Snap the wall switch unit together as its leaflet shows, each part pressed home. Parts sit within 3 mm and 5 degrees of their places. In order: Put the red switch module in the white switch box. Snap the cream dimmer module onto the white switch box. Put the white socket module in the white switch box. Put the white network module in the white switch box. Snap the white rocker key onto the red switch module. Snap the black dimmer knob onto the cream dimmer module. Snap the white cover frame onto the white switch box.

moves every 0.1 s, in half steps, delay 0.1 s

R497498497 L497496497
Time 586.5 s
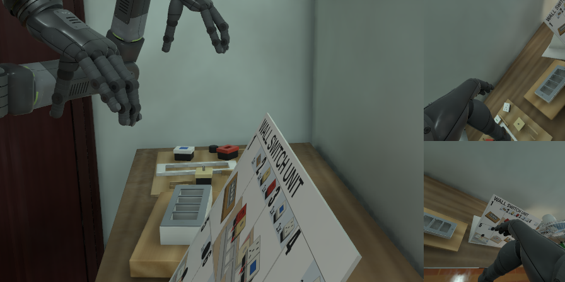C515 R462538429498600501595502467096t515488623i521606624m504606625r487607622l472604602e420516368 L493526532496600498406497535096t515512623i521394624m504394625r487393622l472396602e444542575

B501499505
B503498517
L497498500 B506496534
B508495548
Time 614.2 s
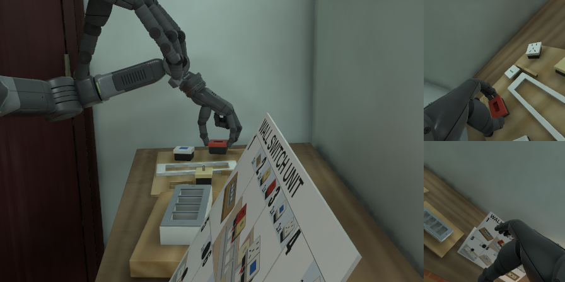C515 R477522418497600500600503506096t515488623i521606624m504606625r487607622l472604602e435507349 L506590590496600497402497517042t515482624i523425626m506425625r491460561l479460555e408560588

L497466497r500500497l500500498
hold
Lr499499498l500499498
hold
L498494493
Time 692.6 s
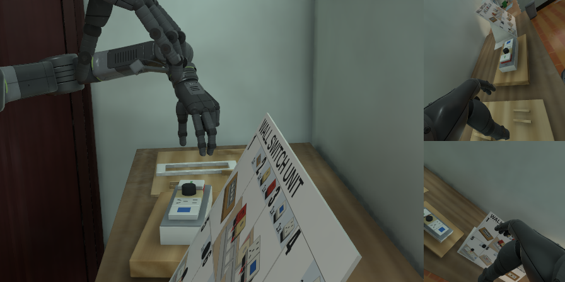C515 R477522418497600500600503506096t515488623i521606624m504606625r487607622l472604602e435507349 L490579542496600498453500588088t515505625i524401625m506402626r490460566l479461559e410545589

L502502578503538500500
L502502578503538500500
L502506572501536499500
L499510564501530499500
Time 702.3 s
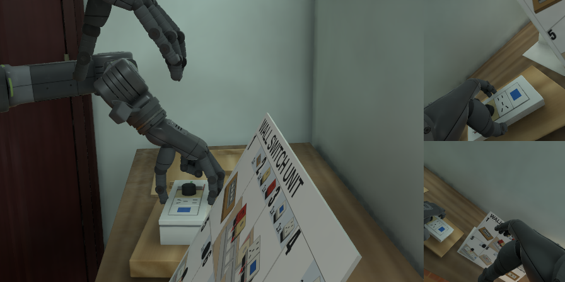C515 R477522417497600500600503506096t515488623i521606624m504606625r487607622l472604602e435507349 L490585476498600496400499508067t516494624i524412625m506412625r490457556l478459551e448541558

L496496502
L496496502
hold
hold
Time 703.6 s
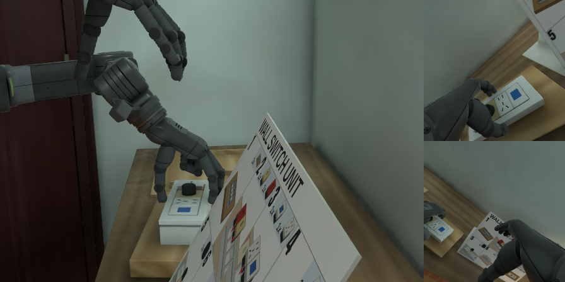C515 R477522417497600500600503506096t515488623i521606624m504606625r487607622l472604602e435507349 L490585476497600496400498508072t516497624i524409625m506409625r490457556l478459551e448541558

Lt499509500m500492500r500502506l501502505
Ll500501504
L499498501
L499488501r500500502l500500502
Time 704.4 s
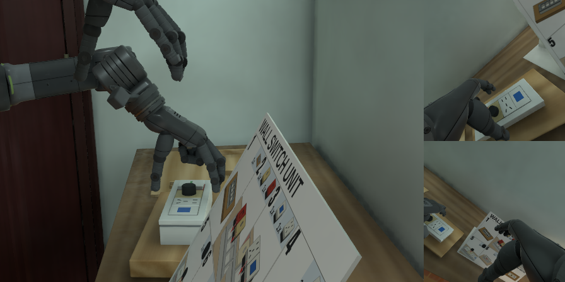C515 R477523417497600500600503506096t515488623i521606624m504606625r487607622l472604602e435507349 L489578476498600496400498508090t515506624i524400625m506401625r490459564l478460557e448539558

L452424526
L439436531l501500501
L439450531l501501501
L446466527
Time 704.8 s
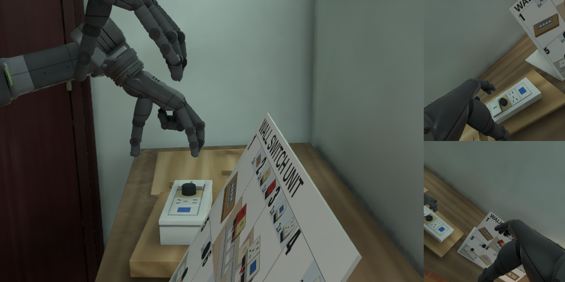C515 R477522417497600500600503506096t515488623i521606624m504606625r487607622l472604602e435507349 L480564481498600496400498508090t515506624i524400625m506401625r490459566l479460559e443530562

L461478519
L476486511
hold
L496498502
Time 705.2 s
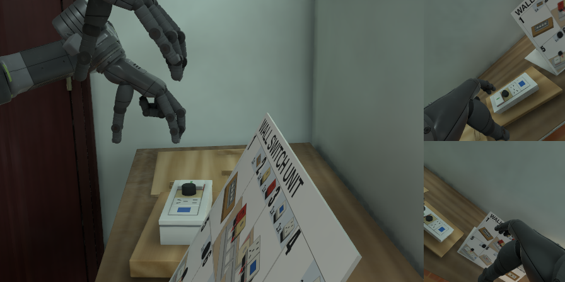C515 R477522417497600500600503506096t515488623i521606624m504606625r487607622l472604602e435507349 L473560485498600496400498508090t515506624i524400625m506401625r490460566l479461560e440528566

hold
hold
hold
hold
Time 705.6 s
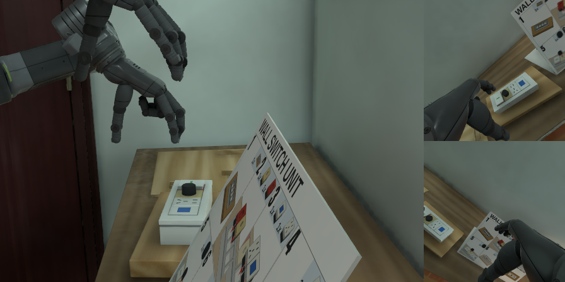C515 R477523417497600500600503506096t515488623i521606624m504606625r487607622l472604602e435507349 L473560485498600496400498508090t515506624i524400625m506401625r490460566l479461560e440528566

hold
hold
hold
hold
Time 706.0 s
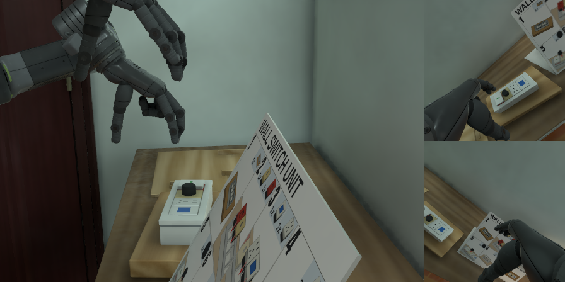C515 R477522417497600500600503506096t515488623i521606624m504606625r487607622l472604602e435507349 L473560485497600496400498508090t515506624i524400625m506401625r490460566l479461560e440528566

done
